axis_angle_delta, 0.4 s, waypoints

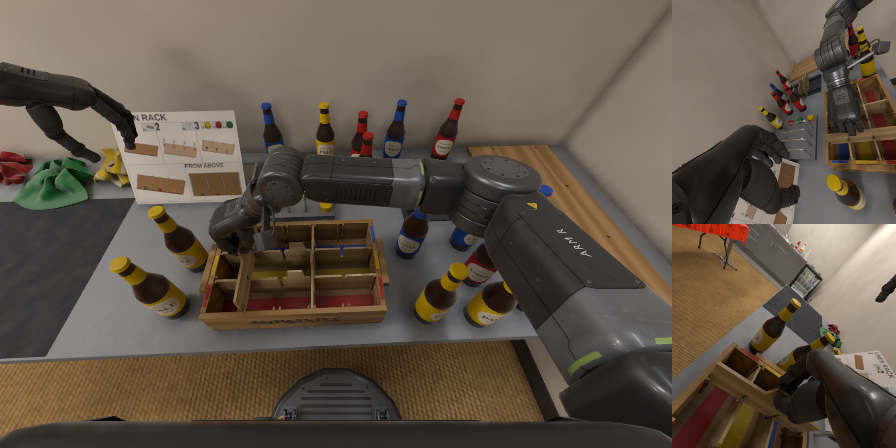R 364 200 953, 2 7 -100, -2 100 7, 0, tips 15 39 124, 21 53 125, 4 54 125, -12 49 122, -28 51 109. L 443 381 1144, 5 -7 -100, -57 82 -9, 40, tips 15 -19 125, 21 -74 125, 4 -74 126, -13 -75 122, -28 -76 110. Base. Head 0 52. Camera 75 4 1415, 61 0 -79, 0 -100 0

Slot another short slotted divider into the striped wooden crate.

right position: 0.0 0.0 -0.4; gripper: 0.0; thumb: 0.2 1.2 -0.4; index: -0.1 -0.9 -0.3; middle: 0.1 -0.5 -0.3; ring: 0.0 0.0 0.0; little: 0.0 0.1 0.0
left position: 0.0 0.0 0.0; gripper: 4.0; thumb: 0.0 0.0 0.0; middle: 0.0 0.0 0.0; ring: 0.0 0.0 0.0; little: 0.0 0.1 0.0
base: 0.0 0.0 0.0
head: -0.1 0.0
